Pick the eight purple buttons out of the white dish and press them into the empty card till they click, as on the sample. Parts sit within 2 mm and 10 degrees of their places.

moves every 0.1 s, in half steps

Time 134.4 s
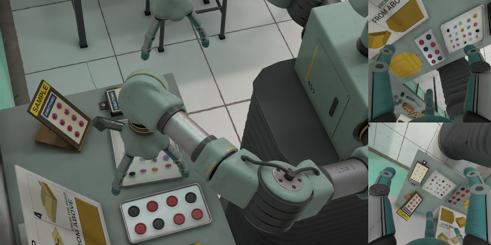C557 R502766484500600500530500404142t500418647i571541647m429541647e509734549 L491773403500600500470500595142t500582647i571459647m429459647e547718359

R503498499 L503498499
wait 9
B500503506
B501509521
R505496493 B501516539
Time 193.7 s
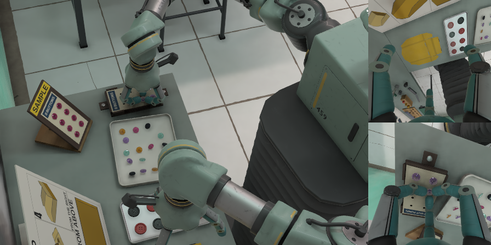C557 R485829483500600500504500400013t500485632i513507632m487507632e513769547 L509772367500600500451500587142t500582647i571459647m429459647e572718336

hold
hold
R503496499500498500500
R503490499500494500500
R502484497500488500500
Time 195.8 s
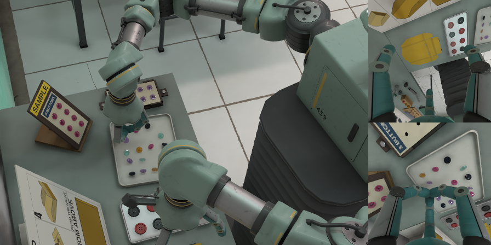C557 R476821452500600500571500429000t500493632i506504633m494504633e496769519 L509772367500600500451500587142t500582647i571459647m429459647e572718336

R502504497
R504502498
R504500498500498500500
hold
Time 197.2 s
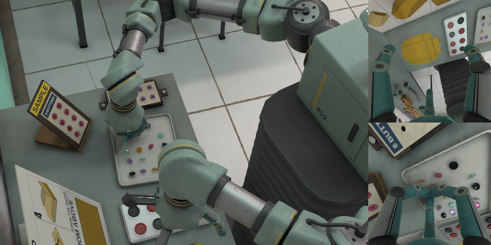C557 R476828452500600500574500433000t500493632i506504633m494504633e497772520 L509772367500600500451500587142t500582647i571459647m429459647e572718336

hold
hold
hold
R503494499
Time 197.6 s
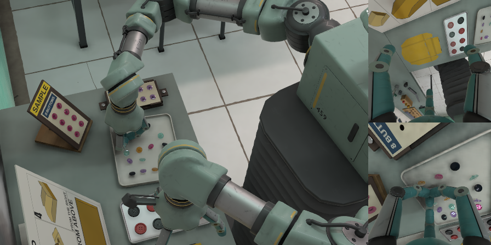C557 R476830452500600500574500433000t500493632i506504633m494504633e497773520 L509772367500600500451500587142t500582647i571459647m429459647e572718336

R503490499m505497496
R503488499t500500499i498499498m502499497
R503488499t500494500i504502499m495502499
Rt500489501i509505500m491505500
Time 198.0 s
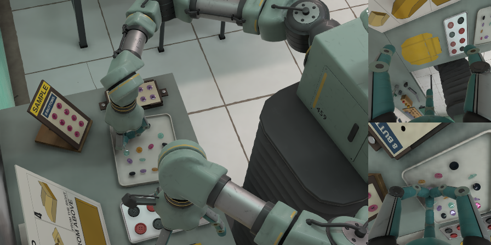C557 R476829452500600500574500433003t500490632i508505632m492505632e497773520 L509772367500600500451500587142t500582647i571459647m429459647e572718336

hold
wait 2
R503498499
hold
hold
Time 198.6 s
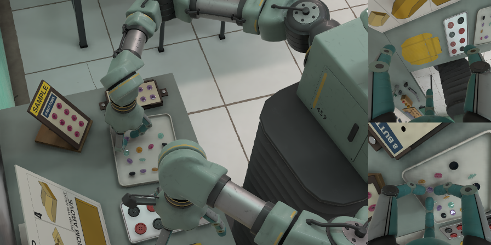C557 R476828452500600500574500433019t500482633i515509633m485509633e497772520 L509772367500600500451500587142t500582647i571459647m429459647e572718336

R503502499
R503506499
R503508499
R503508499500502500500
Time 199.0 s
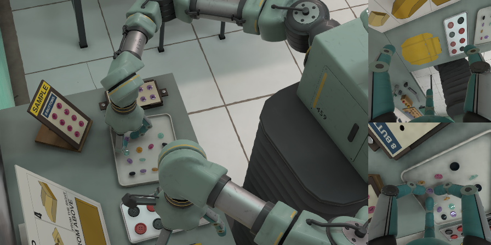C557 R476830452500600500574500433019t500482633i515509633m485509633e497773520 L509772367500600500451500587142t500582647i571459647m429459647e572718336

hold
hold
hold
Rt500505500i496498500m504498500
Rt500506500i496497500m505497500
